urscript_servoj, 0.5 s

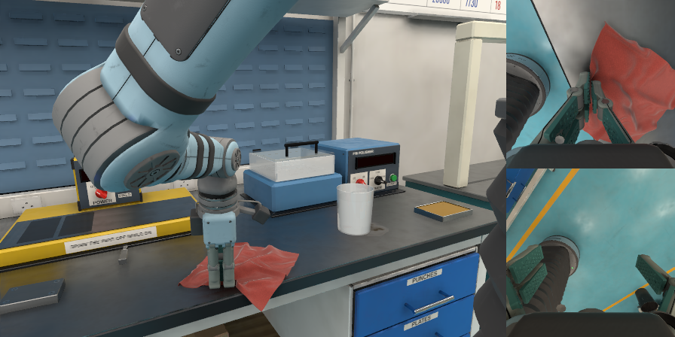R joints 68 21 46 9 -115 -16, 521 -387 281, 0 0 -100, 0 -100 0, 120. L joints -8 49 84 45 -70 115, 300 496 25, 13 9 -99, 87 47 16, 2. Torso joints 442. Camera -171 233 339, 90 37 -21, 37 -93 -4
servoj([1.1892, 0.3748, 0.8007, 0.1514, -2.0098, -0.2853]) # right
rq_move(0) # right
servoj([-0.1341, 0.8603, 1.4633, 0.7865, -1.2281, 2.0090]) # left
rq_move(251) # left
set_torso([0.442])

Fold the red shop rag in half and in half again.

servoj([-0.0823, 0.8850, 1.3480, 0.9099, -1.2586, 1.5452]) # left
rq_move(255) # left
